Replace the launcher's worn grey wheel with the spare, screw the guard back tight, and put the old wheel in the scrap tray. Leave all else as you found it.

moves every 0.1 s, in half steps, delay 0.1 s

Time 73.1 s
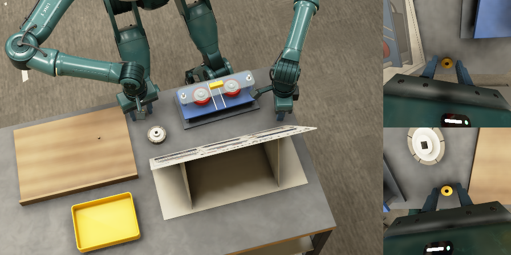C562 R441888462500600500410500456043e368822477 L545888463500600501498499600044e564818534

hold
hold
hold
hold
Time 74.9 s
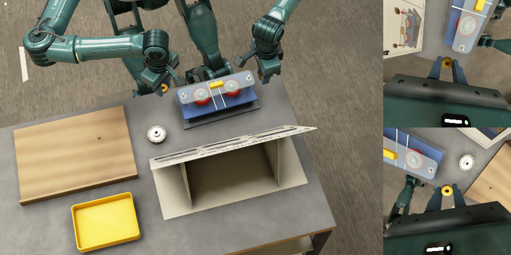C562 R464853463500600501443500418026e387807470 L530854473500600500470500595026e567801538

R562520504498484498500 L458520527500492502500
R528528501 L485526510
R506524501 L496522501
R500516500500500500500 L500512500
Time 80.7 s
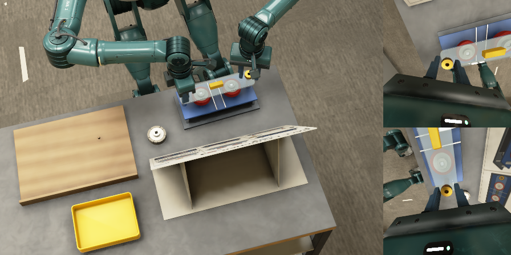C562 R474863464500600500532500405034e399807468 L523863478500600500400500508035e568811538

R500500500500456500500 L500498500500392500500
R500500500500416500500 L500498500500392500500
R500500500500396500500 L500500500500394500500
R500500500500394500500 L500500500500394500500
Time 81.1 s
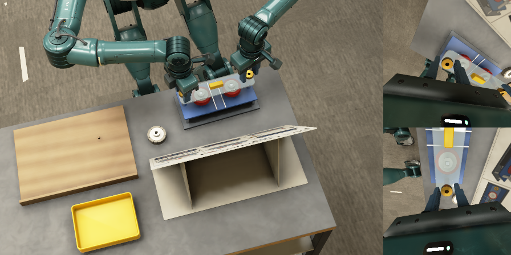C562 R474863464500600500560500420034e399807468 L523863478500600500425500434035e568810538

R500500500500392500500 L500500500500392500500e498488500
R500500500500392500500e502502500 L500500500500392500500
R500498500500392500500 L500498500500392500500
R502498500500392500500 L500498500500392500500
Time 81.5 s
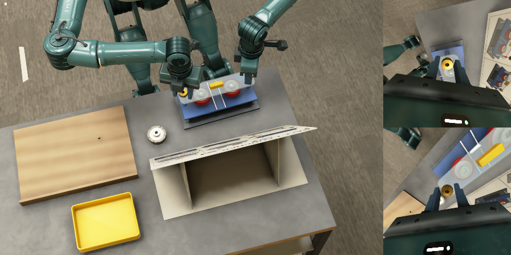C562 R474863464500600500599500486034e399809468 L523863478500600500494500400035e568808538

R500500502500394500500 L500500500500392500500
R500500500500392500500 L500500498500392500500
R500500500500392500500 L500500500500394500500
R500500500500392500500 L500500500500392500500
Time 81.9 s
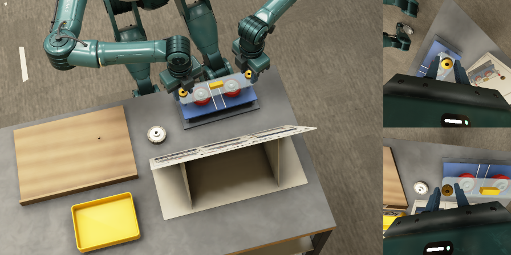C562 R474862464500600500585500553034e399809468 L523862478500600500560500420035e568807538

R500500500500392500500e500500500 L500500500500392500500
R500500500500392500500 L500500500500392500500
R500500500500392500500 L500500500500392500500
R500500500500392500500 L500500500500392500500
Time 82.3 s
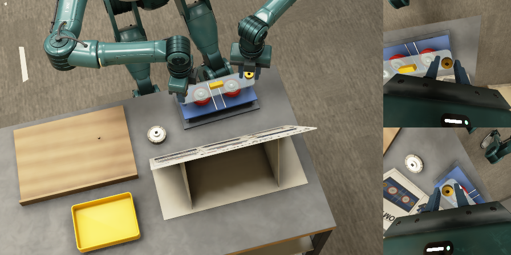C562 R474862464500600500511500599034e399810468 L522862478500600500600500497035e568807538

R500500500500392500500 L500498500500392500500
R500500500500394500500 L500498500500392500500
R500500500500394500500 L500500500500392500500e498488500
R500500500500392500500 L500500500502392500500
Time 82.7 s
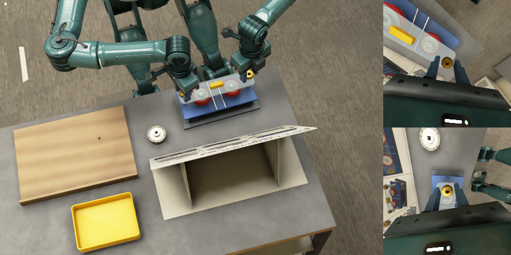C562 R474862464500600500437500578034e399811468 L522862478500600500572500569035e568806538

R500500500500392500500e500498500 L500498500502394500500
R500500500500392500500 L500500500500392500500
R502498500500392500500 L500500500500392500500
R502500500500392500500 L500500500500400500500
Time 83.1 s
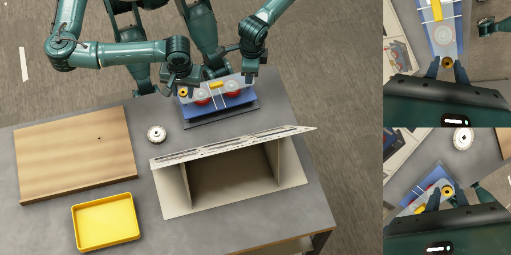C562 R474862464501600500400501508034e399811468 L522862478500600500500500600035e568804538

R502500500500394500500 L500500500500438500500
R500500500500394500500
R500498500500394500500
R500500500500398500487 L500500500500500500486
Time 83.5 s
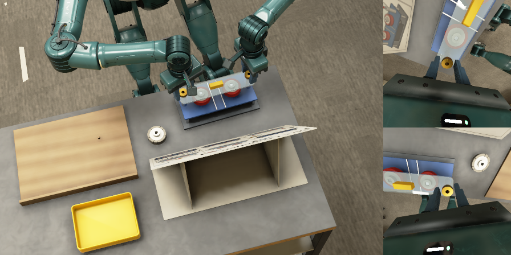C562 R475862464501600500424501435034e400812468 L522862478500600500454500589035e568803538

R500500500500434500500
hold
hold
hold
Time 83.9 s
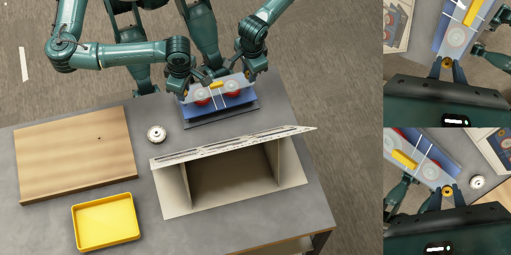C562 R475862464501600501463501407026e400812468 L522862478500600500454500589026e568803538

hold
hold
R500500500500546500500e502490500
R500500500500592502500
R500500500500612500500
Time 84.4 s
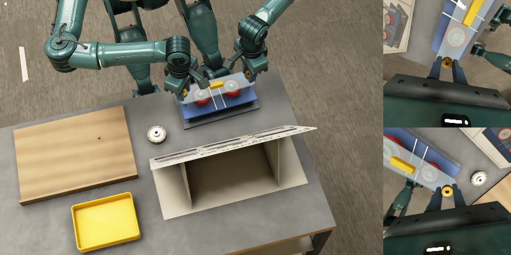C562 R475862464501600500443501418026e400812468 L522862478500600500454500589026e568804538

R500500500500612500500
R500500500500612500500
R500500500500612500500 L500500500500506500500
R502500500500612500500 L500500500500546500500
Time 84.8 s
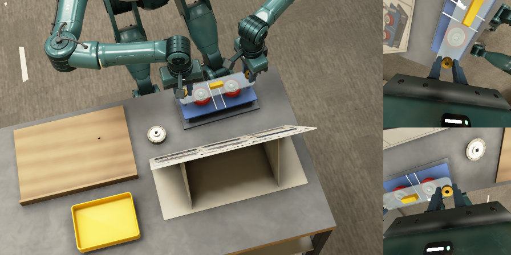C562 R475862464500600500403500476025e400811468 L522862478500600500454500589026e568804538

R502500502500612500500 L500500500500588500500
R502500502500612500500e502492500 L500500500500608500500
R502500502500612498500 L500500500500612500500
R502500500500612498500 L500500500500612500500
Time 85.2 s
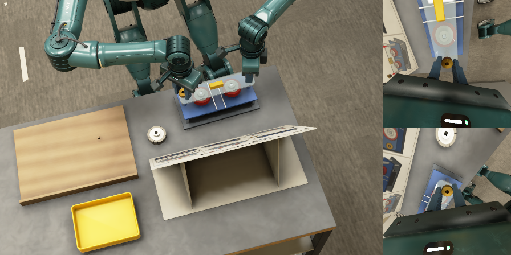C562 R474862464500600500424500564025e400810468 L522862478500600500517500599026e568805538

R502500500500612500500 L500500500500612500500
R502500500500614500500 L500500500500614500500e500500500
R502500500500614500500 L500500500500612500500
R502500498500614500500 L500500500500612500500
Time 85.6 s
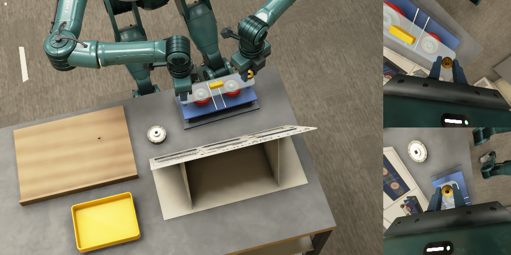C562 R474862464500600500486500599025e399810468 L522862478500600500578500563026e568806538

R502500498500614500500 L500500500500614500500
R502500498500612500500e502492500 L500500500500614502500
R502500498500612500500 L500500500500614502500
R502500498498614500500 L500500500500614500500
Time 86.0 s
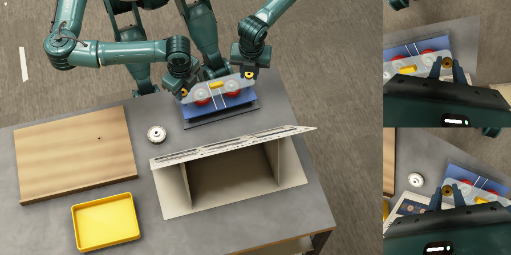C562 R474862464499600500571500570025e399809468 L522862478500600500597500474026e568807538

R502500498498614500500 L500500500500612500500
R502500498500614500500 L500500500500614502500
R502500498500614500500 L500500500500614502500
R500500498498612500500e498488502 L500500500500612500500
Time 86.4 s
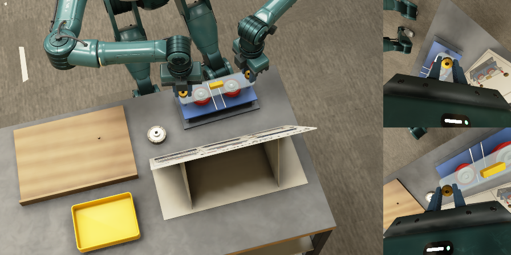C562 R475862465500600501600500494025e400809468 L522862478500600500545500411026e568808538

R500500498498614500500 L500500500500612500500e500500500
R500500498500614500500 L500500500500614500500
R500500498500608500500 L500500500500612500500
R500500498500584500500 L500500500500612500500
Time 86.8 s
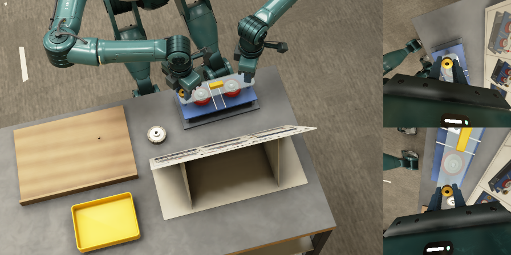C562 R475862464500600500570500429025e399806468 L523862478500600500474500403026e568809538

R500500498500554500500 L500500500500614500500
R500500498500526500500 L500500500500614500500
L500500500500612500500
L500500500500612500500e500498500
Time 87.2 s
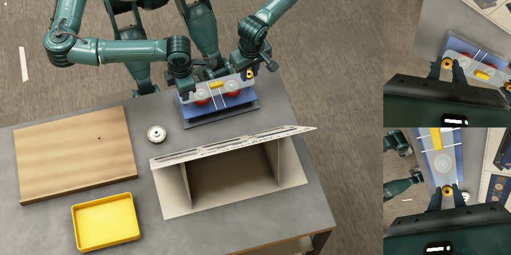C562 R475862464500600500532500405025e400806468 L523862478500600500407500463026e568810538

L500500500500610500500
L500500500500584500500
R500500498500500500515 L500500500500554500514
R500500498500500500509 L500500500500526500508
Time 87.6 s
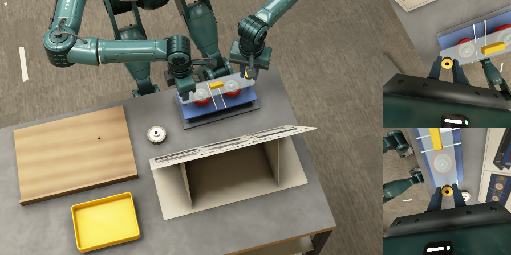C562 R475862464500600500532500405027e400806468 L523862478500600500405500531026e568810538

L500500500500510500500
hold
hold
hold
L500500500500454500500
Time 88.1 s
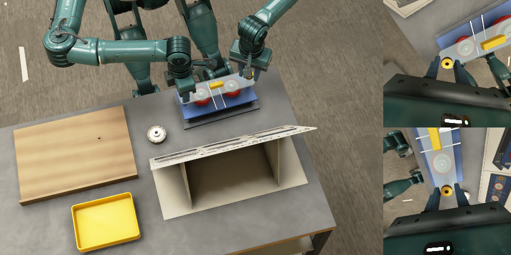C562 R475862464500600500532500405034e400806468 L523862478500600500408500538034e568810538

L500500500500410500500
L500500500500394500500
R500500500500492500500 L500500500500394500500e500494500
R500500500500456500500 L500500500500394500500
